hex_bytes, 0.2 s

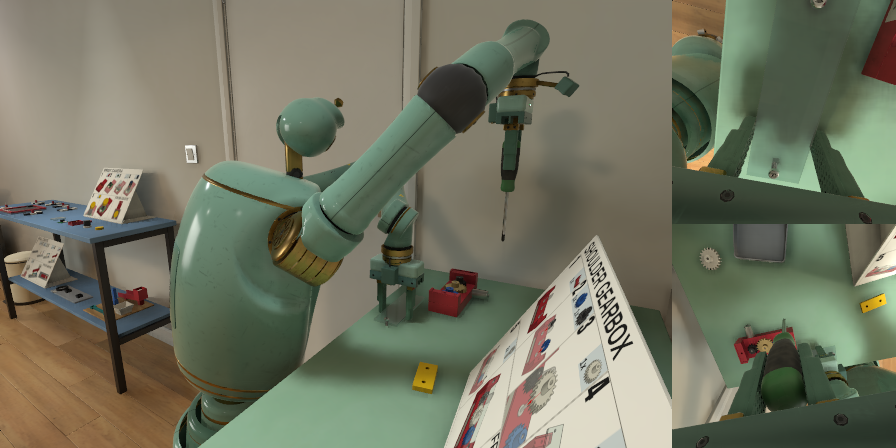R 340 52 734, 0 100 0, -55 0 -84, 29. L 128 381 783, -1 100 0, 83 1 -56, 55. Base. Camera 399, 0 22 98, 100 2 0

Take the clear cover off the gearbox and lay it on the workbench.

800800800800800800D128097FB84A80080080096C800800800
